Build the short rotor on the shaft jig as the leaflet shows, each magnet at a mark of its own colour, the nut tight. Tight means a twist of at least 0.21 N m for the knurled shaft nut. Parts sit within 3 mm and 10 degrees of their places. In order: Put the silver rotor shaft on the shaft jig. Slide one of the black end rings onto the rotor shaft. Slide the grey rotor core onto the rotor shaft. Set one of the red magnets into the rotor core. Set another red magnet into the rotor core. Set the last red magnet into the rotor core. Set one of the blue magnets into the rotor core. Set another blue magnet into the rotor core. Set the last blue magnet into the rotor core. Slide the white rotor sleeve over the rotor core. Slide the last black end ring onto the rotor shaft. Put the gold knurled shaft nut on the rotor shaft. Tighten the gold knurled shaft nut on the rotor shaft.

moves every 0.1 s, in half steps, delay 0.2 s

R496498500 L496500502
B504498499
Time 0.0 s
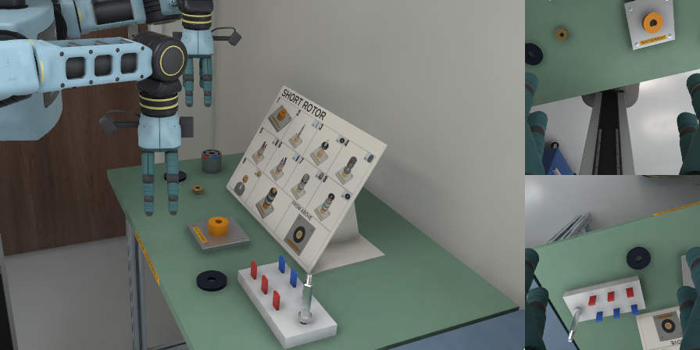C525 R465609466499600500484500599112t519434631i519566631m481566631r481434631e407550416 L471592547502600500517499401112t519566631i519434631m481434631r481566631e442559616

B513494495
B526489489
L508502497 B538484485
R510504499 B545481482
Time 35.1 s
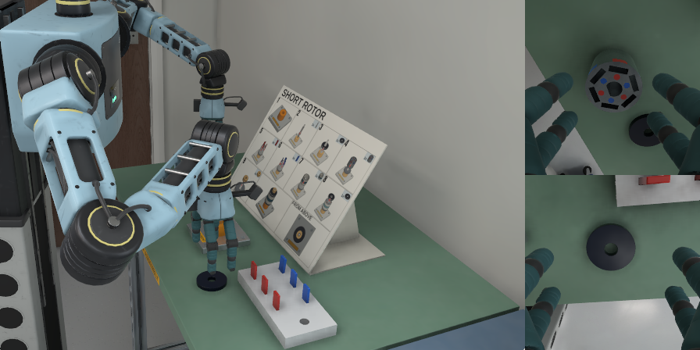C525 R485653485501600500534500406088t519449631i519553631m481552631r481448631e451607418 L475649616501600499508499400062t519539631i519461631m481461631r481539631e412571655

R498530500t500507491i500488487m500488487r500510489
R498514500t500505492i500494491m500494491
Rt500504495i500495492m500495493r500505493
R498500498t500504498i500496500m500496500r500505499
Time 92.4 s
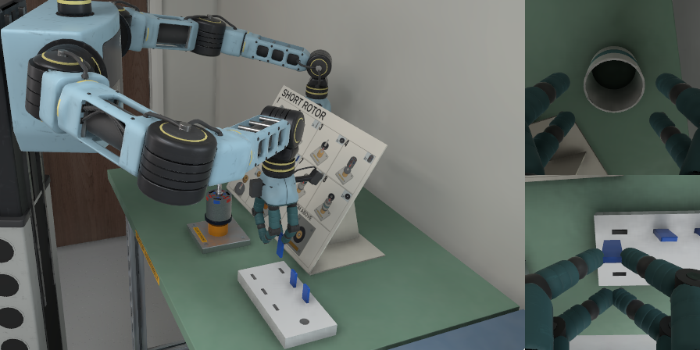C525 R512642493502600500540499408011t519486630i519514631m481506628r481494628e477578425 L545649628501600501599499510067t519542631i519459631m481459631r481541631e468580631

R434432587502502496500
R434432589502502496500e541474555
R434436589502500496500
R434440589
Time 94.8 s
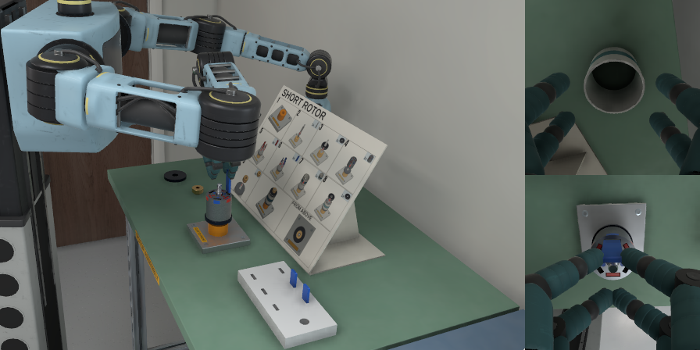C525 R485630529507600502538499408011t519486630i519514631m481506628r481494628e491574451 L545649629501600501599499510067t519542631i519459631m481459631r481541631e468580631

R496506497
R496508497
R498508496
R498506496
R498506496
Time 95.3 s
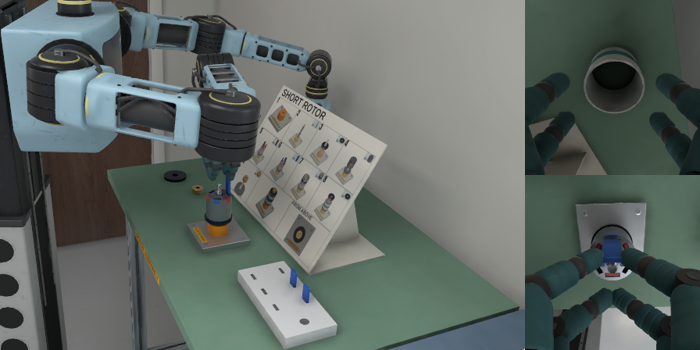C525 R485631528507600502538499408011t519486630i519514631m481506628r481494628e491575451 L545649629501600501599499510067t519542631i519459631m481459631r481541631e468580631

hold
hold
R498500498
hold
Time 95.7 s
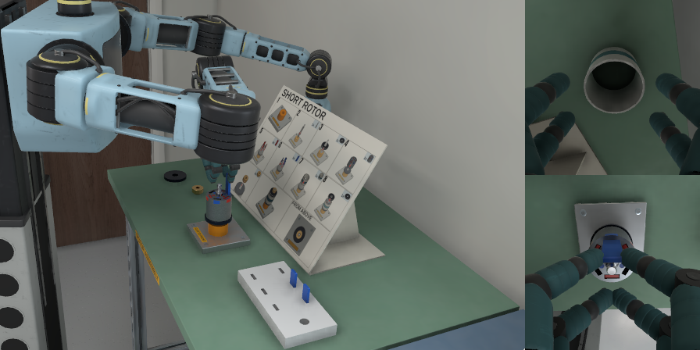C525 R485632528507600502538499408011t519486630i519514631m481506628r481494628e491575451 L545649629501600501599499510067t519542631i519459631m481459631r481541631e468580631

hold
R498514498
R498526498
R498536498
R498534498t500509497i500484493m500492496r500507496
R498522498t500503499i500494498m500497499r500503499
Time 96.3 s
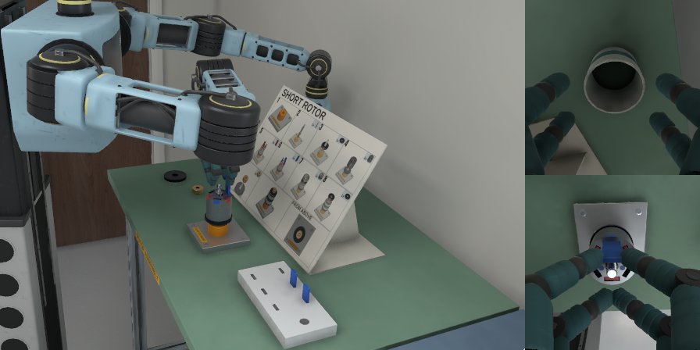C525 R485635528507600502538499408011t519486630i519514631m481506628r481494628e491577451 L545649629501600501599499510067t519542631i519459631m481459631r481541631e468580631

Rt500499500i500501500m500501500r500499500
Rt500497500i500503500m500503500r500497500
Rt500495500i500505500m500505500r500495500
Rt500493500i500507500m500511502r500490502
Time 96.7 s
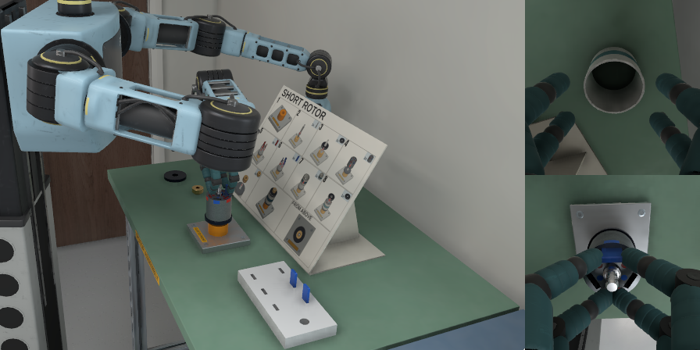C525 R485638528507600502538499408014t519485631i519515631m481507628r481493628e490579451 L545649628501600501599499510067t519542631i519459631m481459631r481541631e468580631

Rt500495500m500511502r500489502
Ri500503500m500510502r500490502
Ri500501500m500506502r500493502
Rm500504501
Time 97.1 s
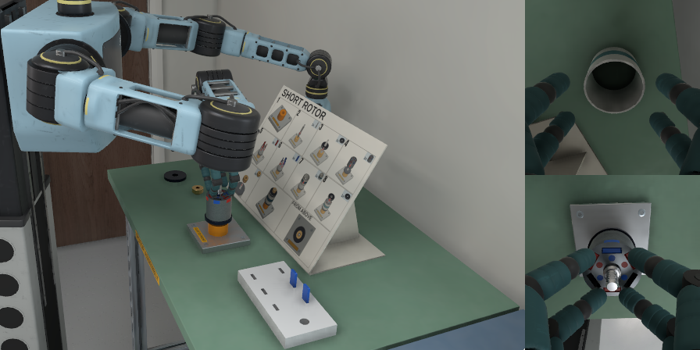C525 R485638528507600502538499408027t519478631i519522631m481517629r481484629e490578451 L545649629501600501599499510067t519542631i519459631m481459631r481541631e468580631

hold
hold
R499478494
R502458486t500498500i500502500m500503500r500497500
R518446464498500504500
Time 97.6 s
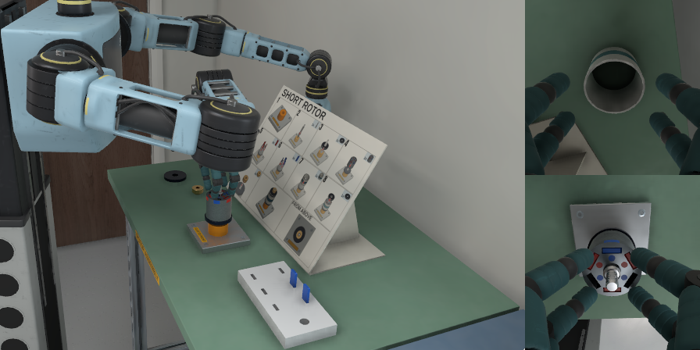C525 R485638528507600502538499408028t519478631i519522631m481521631r481479631e490578451 L545649629501600501599499510067t519542631i519459631m481459631r481541631e468580631

R537454439497500508500
R553478419497500510500r500499500
R563506406497500508500
R566526399
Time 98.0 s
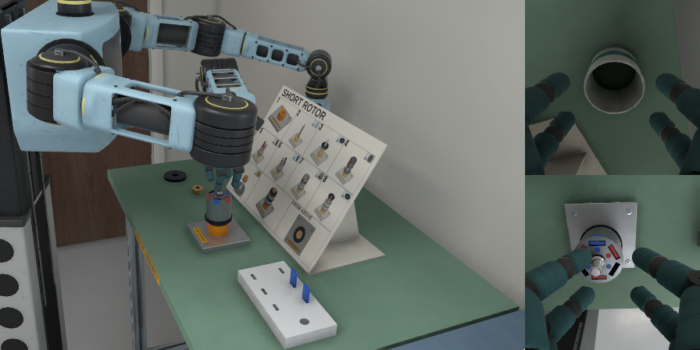C525 R489630522505600501539500408031t519476631i519524631m481524631r481476631e488574442 L545649629501600501599499510067t519542631i519459631m481459631r481541631e468580631

R564538396498498502500
R562542396
R562544398498498500500
R562546400
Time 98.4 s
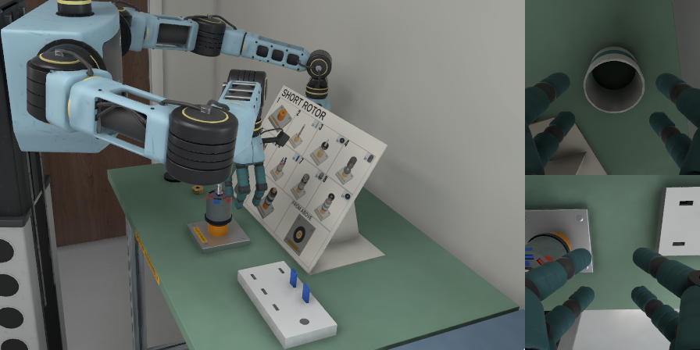C525 R501635505501600501539500408031t519476631i519524631m481524631r481476631e480576429 L545649628501600501599499510067t519542631i519459631m481459631r481541631e468580631

R562546400
R559544404
R554540413500498498500
R540536435
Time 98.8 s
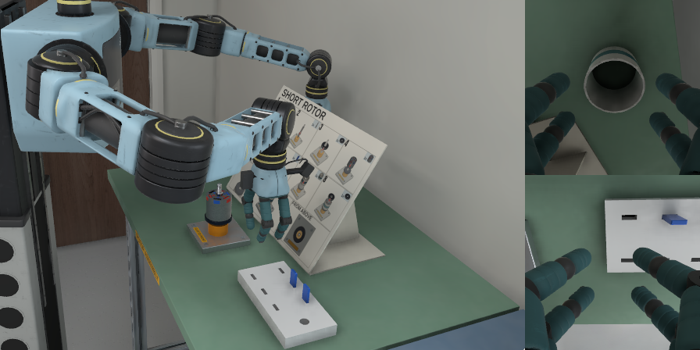C525 R512643487500600500540500408031t519476631i519524631m481524631r481476631e473578421 L545649628501600501599499510067t519542631i519459631m481459631r481541631e468580631

R527532458e496502497
R512522480
hold
hold
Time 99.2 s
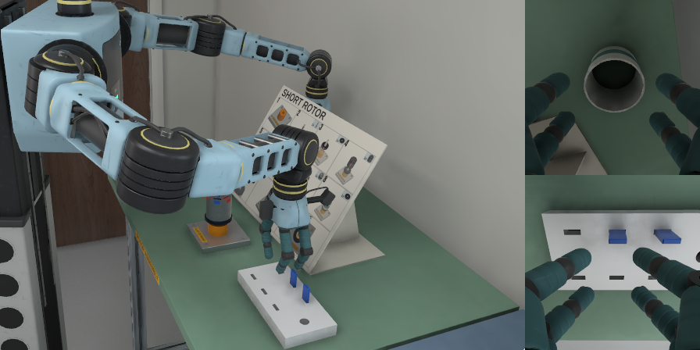C525 R519649476500600501541500409031t519476631i519524631m481524631r481476631e471578419 L545649628501600501599499510067t519542631i519459631m481459631r481541631e468580631

hold
hold
hold
hold
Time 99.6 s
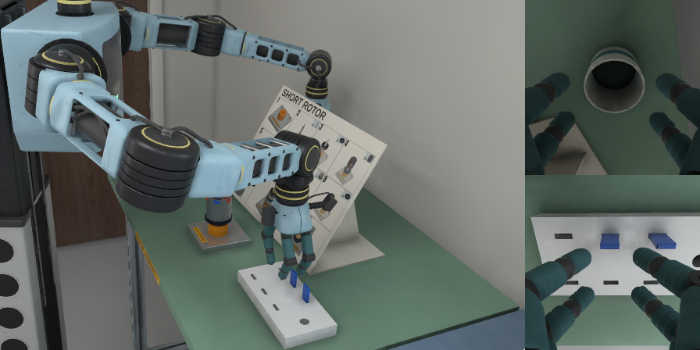C525 R519650476501600500541500409031t519476631i519524631m481524631r481476631e471578419 L545649628501600501599499510067t519542631i519459631m481459631r481541631e468580631

R498498502
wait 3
R500512500t500503500i500497500m500497500r500503500
R500524502i500494499m500495499r500506499
R498530502i500498500m500497500r500503500
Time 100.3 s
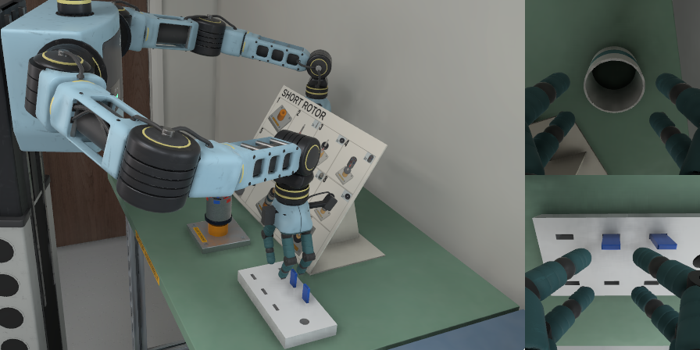C525 R519650476501600500541500409031t519476631i519524631m481524631r481476631e471578419 L545649628501600501599499510067t519542631i519459631m481459631r481541631e468580631

R498524502t500503499i500493498m500494498r500507498
R496514500t500499500i500501500m500501500r500500501
Rt500500501m500501501
Rt500499501i500503501r500497501
